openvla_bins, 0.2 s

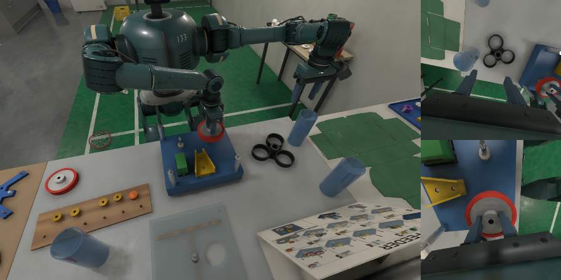R 1 -52 766, -1 66 75, -37 -70 61, 36. L 325 -150 663, -1 65 76, -97 19 -18, 60. Base. Camera 693, 1 -65 -76

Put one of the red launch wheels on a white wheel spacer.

128 130 130 128 128 128 0 128 128 128 128 128 128 138 128 128 128
